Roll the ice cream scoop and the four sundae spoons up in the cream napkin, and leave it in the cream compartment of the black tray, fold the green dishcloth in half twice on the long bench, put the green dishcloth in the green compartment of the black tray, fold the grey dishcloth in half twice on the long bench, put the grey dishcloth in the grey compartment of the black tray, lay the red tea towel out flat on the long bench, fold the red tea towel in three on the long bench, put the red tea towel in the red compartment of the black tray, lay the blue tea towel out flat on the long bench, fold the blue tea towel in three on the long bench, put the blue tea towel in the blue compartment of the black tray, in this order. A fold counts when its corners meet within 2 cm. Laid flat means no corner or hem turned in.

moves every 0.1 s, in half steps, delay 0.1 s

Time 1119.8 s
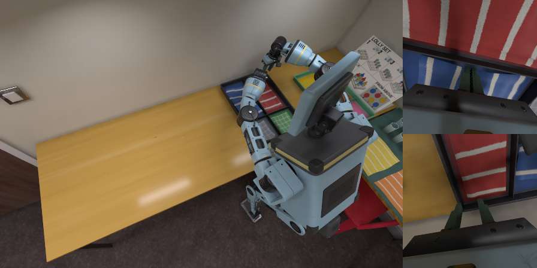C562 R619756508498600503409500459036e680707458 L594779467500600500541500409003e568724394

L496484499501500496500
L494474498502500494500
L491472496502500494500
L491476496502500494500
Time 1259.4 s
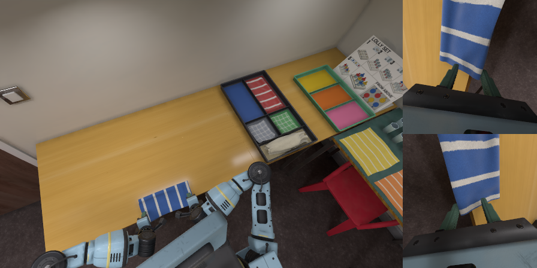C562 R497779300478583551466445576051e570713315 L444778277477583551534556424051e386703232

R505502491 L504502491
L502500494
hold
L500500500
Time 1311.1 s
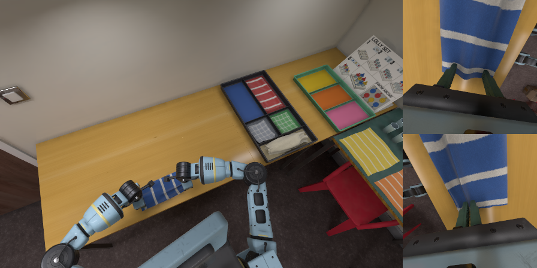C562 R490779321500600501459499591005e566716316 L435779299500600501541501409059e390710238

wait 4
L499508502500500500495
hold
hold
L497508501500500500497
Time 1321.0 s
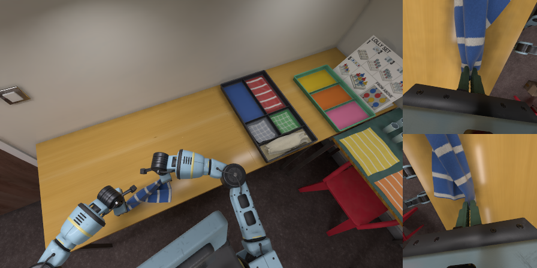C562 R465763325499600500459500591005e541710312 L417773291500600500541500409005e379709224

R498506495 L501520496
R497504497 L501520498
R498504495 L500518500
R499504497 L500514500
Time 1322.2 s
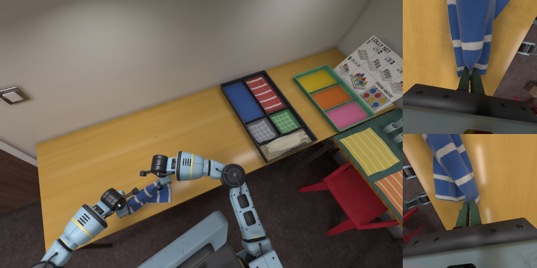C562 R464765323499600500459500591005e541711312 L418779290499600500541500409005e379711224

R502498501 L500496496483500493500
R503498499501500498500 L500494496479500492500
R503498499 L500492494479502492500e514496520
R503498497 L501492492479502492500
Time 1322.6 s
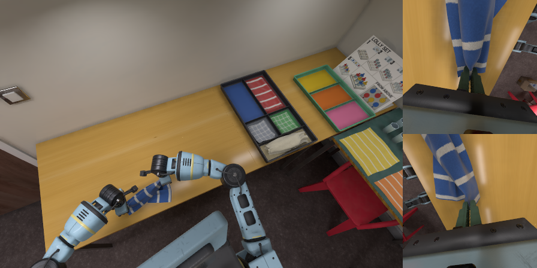C562 R465764323500600500459500591005e541711312 L418778289504599489541489409005e381712227

R504500495e506492502 L504494489478500489500
R503502493 L508496486480498490500
R504504491 L506498485487500495500
R503502493 L504502489
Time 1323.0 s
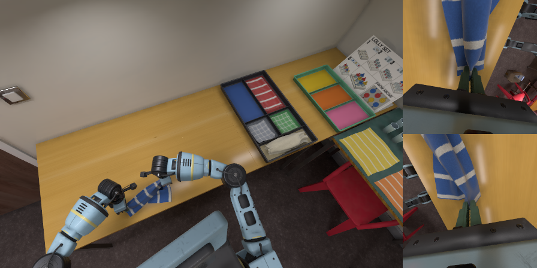C562 R465764322500600500459500591005e542710312 L419777287511596474539472412005e383713230

L502504494507500503500
L500506500516500508500
L499506502520500510500
R501502498 L499506502522500509500
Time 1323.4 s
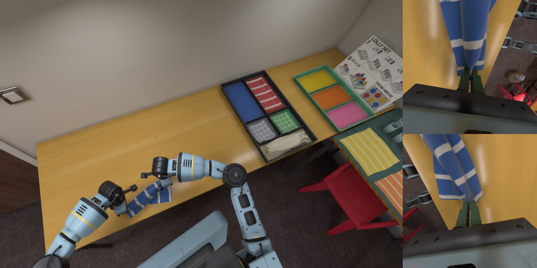C562 R466765321500600500459500591005e542710312 L419777285508597478539477411005e382712229

L499506504522500509500
R501504498 L499506504521500508500
L499506502517500507500
L500506500513500505500
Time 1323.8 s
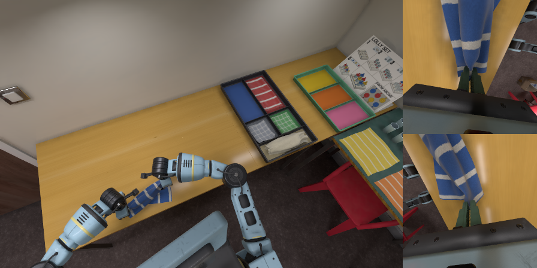C562 R466765321500600500459500591005e543710312 L419779286502600494540494409005e379711224

Le500490496
R500502500
hold
hold
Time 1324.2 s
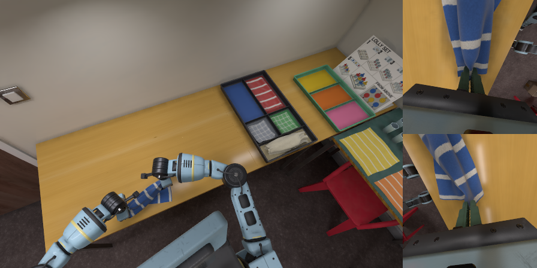C562 R466765320500600500459500591005e543710312 L419779286500600500540500408005e378710222

hold
R497498503 L496502505499500502500
R493498506 L494502510
R490498509 L492500516
R489498511 L491498518502498501500
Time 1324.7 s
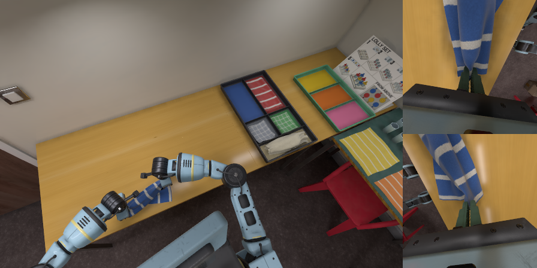C562 R465765321500600500459500591005e542710312 L419779287499600500540500408005e379710223

R490498513 L488498519
R490500515 L488500521502500501500
R490500515 L486500520504500501500
R492500516 L486500520504500501500
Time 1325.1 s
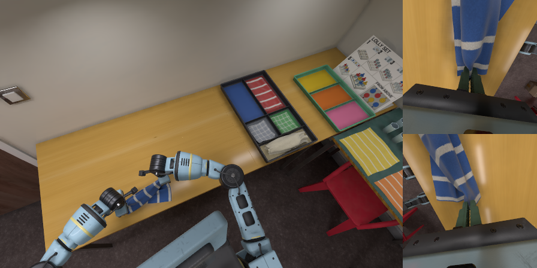C562 R463765324500600500459500591005e539710311 L416778291499600500541501409005e379710225

R492498516 L484500519
R490498515 L485502518504500501500
R489500513 L487500516506500502500
R489500511502500501500 L490500515507500503500
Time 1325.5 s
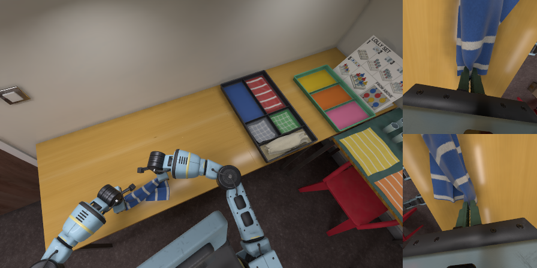C562 R461765327500600500459500591005e536711310 L413779295498600503541503409005e380711226

R493500508 L493502512512500507500
L495504509516500508500
R499500502 L497502503515500506500
L497504501511500504500
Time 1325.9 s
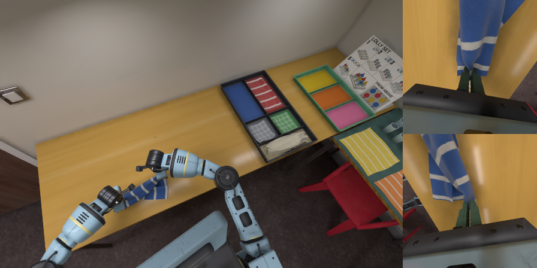C562 R460765329500600501459499591005e534711310 L411779298494599511541512409005e379711225

R497502501
L497504501502500501500
hold
R500500500
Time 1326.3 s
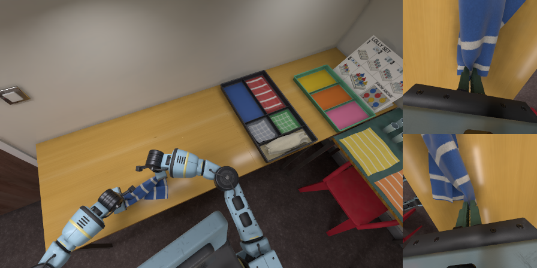C562 R459765329500600501459499591005e534711309 L411779298492598516540518410005e378711223

hold
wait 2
L500504500507500505500
L500506500512500507500
hold
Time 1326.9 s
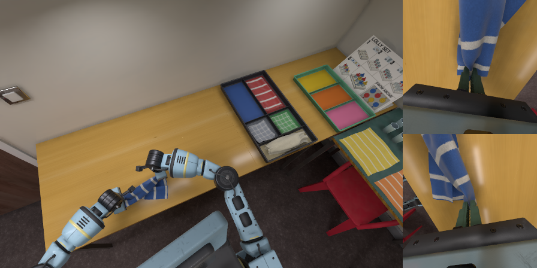C562 R459765329500600501459499591005e534711310 L411779298491598518540520411005e378711222

L500506500502500501514
L501504496500500500506
L503504493500500500511
L502504490
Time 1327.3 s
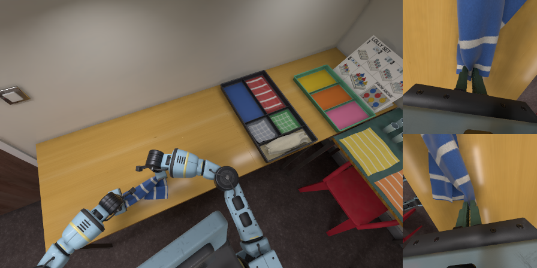C562 R459765329500600501459499591005e534711310 L411778298489597522539524411011e377711221

L504504491500500500508
R500500500 L504504491
L504506491498500499507
L504506491
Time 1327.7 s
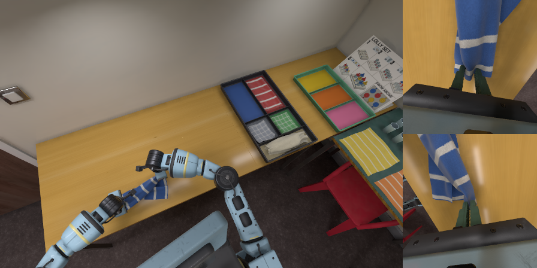C562 R459765329500600501459499591005e534711310 L412778296489597523540525412023e377710220

L504506491498500499506
L504506491
L504506491499500502507
L504506491
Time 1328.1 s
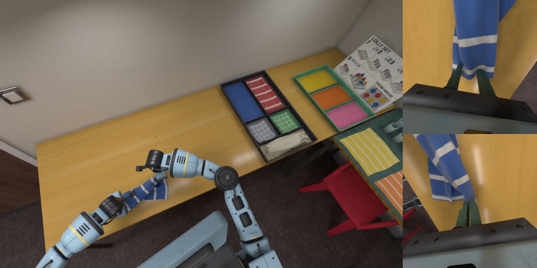C562 R459765329500600501459499591005e534711310 L412778295490597522540525412035e376710219

L504508489498500499507
L502506488
L502506490498500499507
L502506490
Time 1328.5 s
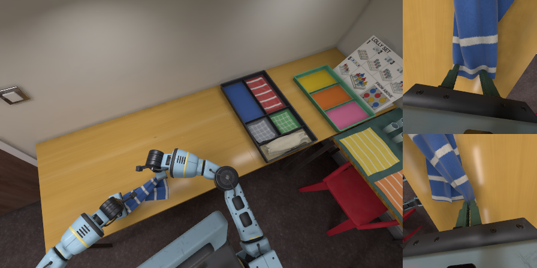C562 R459765329500600501459499591005e534711310 L413777293490597522540525412048e376710218

L504508489499502502507
L504506489
L502508488497500501507
L500506489
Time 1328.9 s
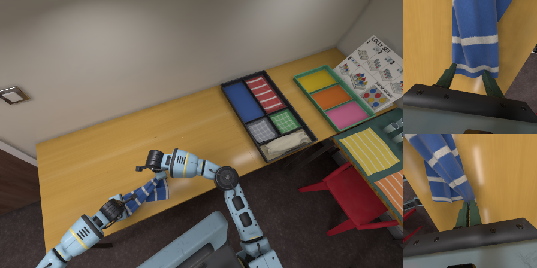C562 R459765329500600501459499591005e534711310 L414777292490597523539525411061e375710217

L500508489
R501500503500500500500 L501506492
hold
hold
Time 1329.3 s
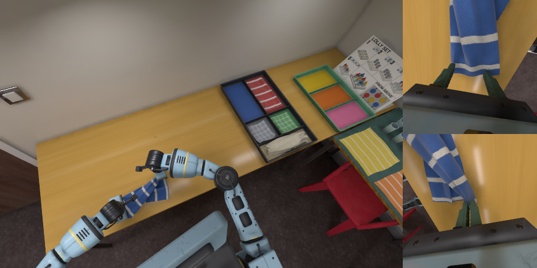C562 R459765329500600500459500591005e534711310 L415777290490597522540525412067e375710217

hold
R507500498499500497500
R514504492495500496500
R517508485493500497500
R519510479491502496500
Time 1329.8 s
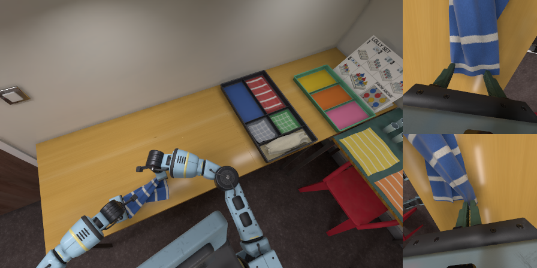C562 R460765328501600499459502591005e535712310 L415777290490597522540525412067e375710217

R519510478491500495500
R521510478491500495500
R518512475490500494500
R514514475489500496500
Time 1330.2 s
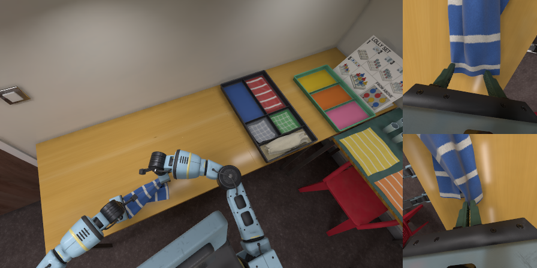C562 R465767323504600492459508591005e538713311 L415777290490597522540524411067e375710217

R511516476491500496500
R512516479493500497500
R512516479491500496500
R511518478493500497500
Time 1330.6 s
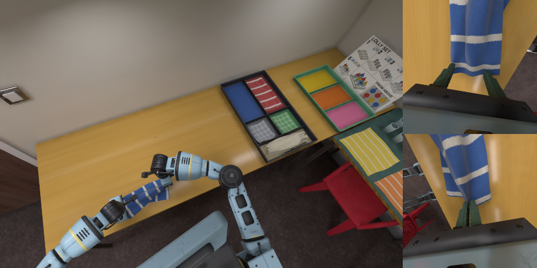C562 R468771318507599486460516590005e540715312 L415777290490597522539524411067e375710217

R506518485503500499500
R504516495511500504500
R501514503516500508500
R500514504520500510500
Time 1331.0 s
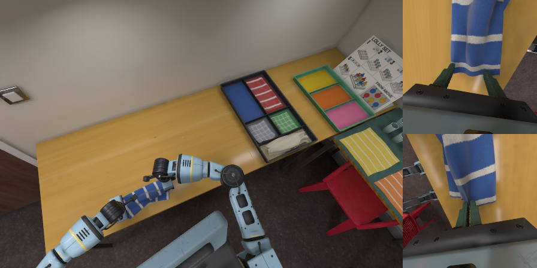C562 R469774315506599487460515590004e542717313 L415777290490597522539524411067e375710217

R497512503522500509500
R497510503522500509500e516486502
R499510504522500511500
R500508504520500510500
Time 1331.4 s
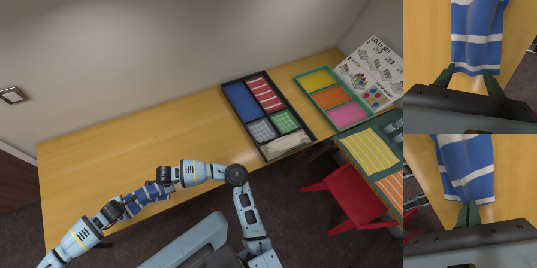C562 R469777316500600503459497591004e546715314 L415777290489597522539524411067e375710217

R499506504517500507500
R497504501513500505500
hold
hold
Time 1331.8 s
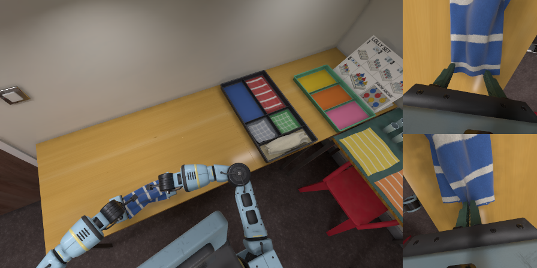C562 R469778316494599515460483590004e548714314 L415777290489597522539524411067e375710217

hold
R500502500504500501500
R498504499510498506500
R496504500512498507500
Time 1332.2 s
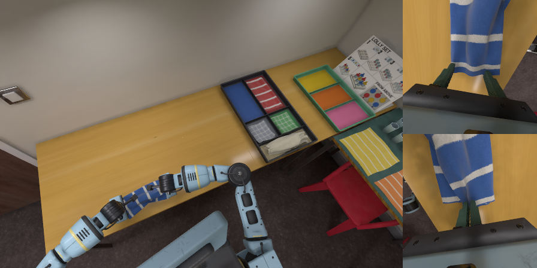C562 R469778316493598517460482590004e549714314 L415777290489597522539524411067e375710217

hold
R500502500502500501514
R501502496500500500506
R502502494500500500508
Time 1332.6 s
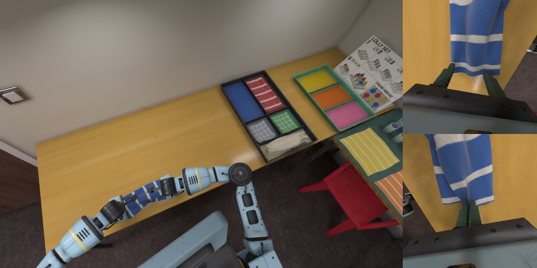C562 R468778316490597522460475588008e550714314 L415777290489597522539524411067e375710217

R503502493
R503500493500500500511
R503500493
R503500493499500497506
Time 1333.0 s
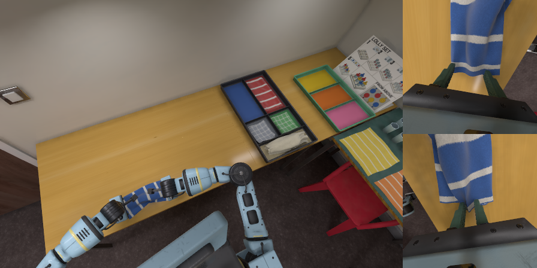C562 R469778315489597523460475588021e550713314 L415777290489597522539524411067e375710217

R503500493
R503502493500500500505
R505500493
R505500493500500500506
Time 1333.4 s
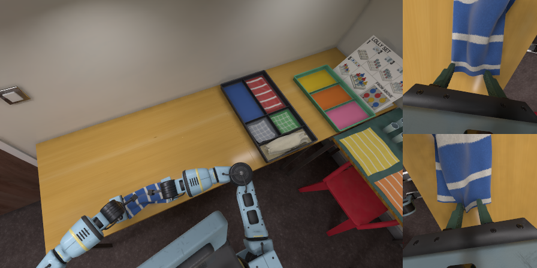C562 R470778313490597522460476588032e550713314 L415777290489597522539524411067e375710217

R502500494
R502500494500500500506
R503500493
hold
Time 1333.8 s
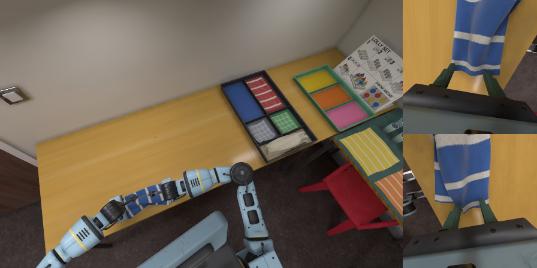C562 R470777312489597522460475588043e551713314 L415777290489597522539524411067e375710217

R501500498
hold
hold
hold
R500494500496500499500 L498498499498500499503
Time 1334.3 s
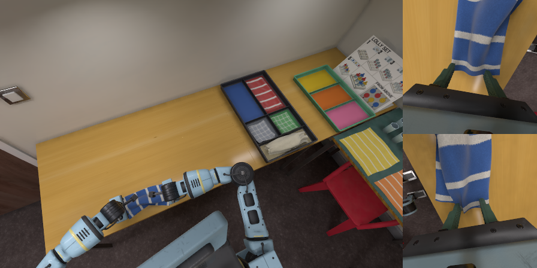C562 R471777311489597522460475588043e551713314 L415777290489597522539524411067e375710217

R498486499493500495500 L500490500494500498494
R497474501490500494500 L499478502491500495500
R499468504487500495500 L499470502488500493500
R497468507482502491500 L499472502481500493492
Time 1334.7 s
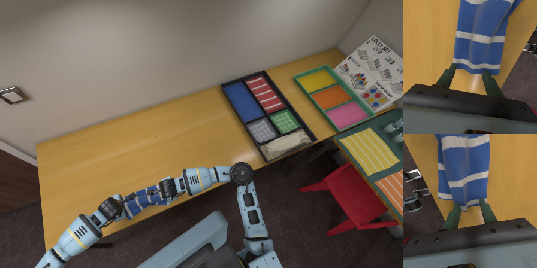C562 R471773311493598516460482590043e550712314 L414774290492598517540519410061e376709217

R494472510478502489500 L501478503478500491500
R492482510479500492500 L500486500480500490492
R493490508485500494500 L499490497486500492500
R496496505 L501494498491500496500
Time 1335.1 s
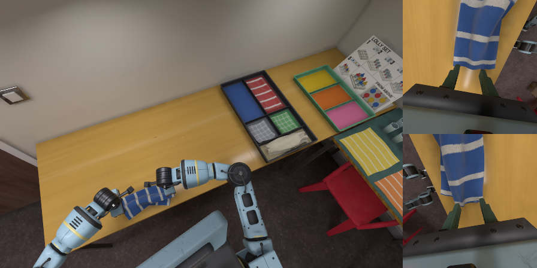C562 R469768313499600502460498591043e547711313 L414769290499600503541503409045e378707221

R499498502498500499500 L500498500
hold
hold
R501502496 L504504495500500500497
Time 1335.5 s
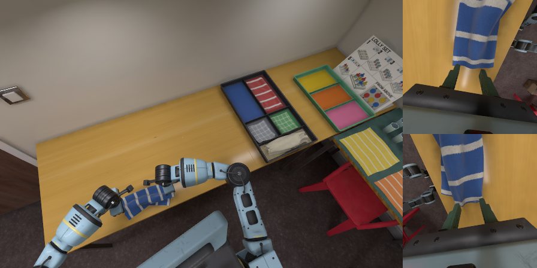C562 R469768313500600500460500591043e546711313 L414769290500600500541500409045e379707222

R505504493 L510508491500500500504
R508506490 L515510484
R511508487 L520512482502500501496
R513510484 L523514479
